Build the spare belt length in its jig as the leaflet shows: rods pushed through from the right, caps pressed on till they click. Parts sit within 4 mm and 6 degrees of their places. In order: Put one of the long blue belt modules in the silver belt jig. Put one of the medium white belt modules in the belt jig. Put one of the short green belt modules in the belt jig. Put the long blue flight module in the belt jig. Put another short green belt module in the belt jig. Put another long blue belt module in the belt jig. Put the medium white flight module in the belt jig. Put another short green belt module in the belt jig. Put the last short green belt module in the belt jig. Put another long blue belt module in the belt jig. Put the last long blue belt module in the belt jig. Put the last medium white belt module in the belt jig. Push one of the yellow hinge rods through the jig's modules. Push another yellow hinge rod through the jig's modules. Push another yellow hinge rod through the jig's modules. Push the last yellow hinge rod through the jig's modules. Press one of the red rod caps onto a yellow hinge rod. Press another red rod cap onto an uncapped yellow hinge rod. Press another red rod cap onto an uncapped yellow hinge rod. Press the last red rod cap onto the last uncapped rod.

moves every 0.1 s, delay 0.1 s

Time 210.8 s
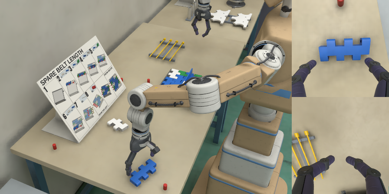C538 R573707660500600501577500436024t500479646i500520646e625618660 L492733450501600499431500428108t500563646i500438646e539642435

L502504500
L502504500
L502504500
L501504501e497507503
L501504501
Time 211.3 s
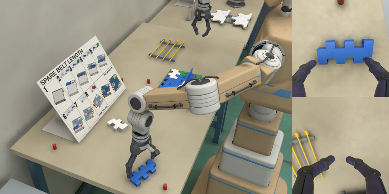C538 R573707660500600501577500436024t500479646i500520646e625618660 L492737450501600499431500428108t500563646i500438646e538644435

hold
hold
hold
Lt500488500i500511500
Lt500492501i500511502
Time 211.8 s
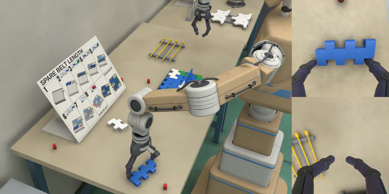C538 R573707660500600501577500436024t500479646i500520646e625619660 L492738450501600499431500428107t500562646i500438646e538645435

Lt500497500i500503500
Lt500498501i500509501
Lt500484501i500528499
Lt500471499i500544494
Lt500467497i500546492
Lt500464496i500547491
